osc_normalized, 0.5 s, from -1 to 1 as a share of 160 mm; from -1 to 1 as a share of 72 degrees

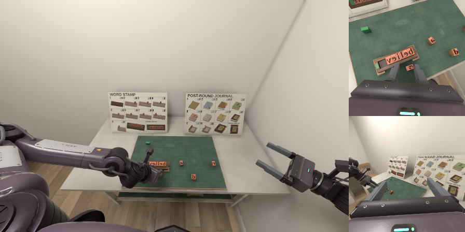R 467 -235 1076, 51 86 -8, 86 -51 -5, 110. L 362 196 881, 52 -10 -85, -18 -98 0, 40. Base. Camera 134 25 1476, 72 23 -65, 30 -95 0

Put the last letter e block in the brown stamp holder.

[0.002, -0.003, -0.001, 0.000, 0.000, 0.000, -1.00, -0.042, -0.090, -0.041, -0.008, 0.007, 0.249, 0.28, 0.000, 0.000, 0.000]
